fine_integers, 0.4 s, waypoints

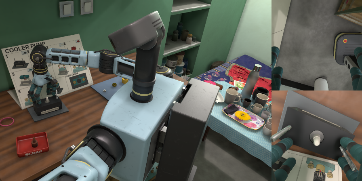R 607 -156 81, 0 0 -100, 6 100 0, 73, tips 18 -45 131, 19 44 131, -19 44 131, -19 -44 131. L 337 472 221, 0 0 -100, 0 -100 0, 112, tips 19 66 131, 19 -66 131, -19 -66 131, -19 66 131. Base. Camera -160 576 811, 32 -78 -55, -89 -44 11
60680,-15610,8093,-980,-31390,11,7294,1844,-4475,13099,1857,4439,13142,-1857,4387,13119,-1857,-4396,13101,33740,47183,22067,31391,-14,-19,11170,1858,6611,13104,1857,-6615,13101,-1857,-6615,13100,-1857,6615,13101,0,0,0

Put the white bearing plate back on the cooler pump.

60663,-15662,9901,-980,-31388,16,7370,1844,-4475,13096,1857,4479,13094,-1857,4519,13126,-1857,-4520,13117,33735,47193,22062,31390,-14,-21,11170,1858,6612,13103,1857,-6616,13100,-1857,-6616,13100,-1857,6616,13100,8,3,3
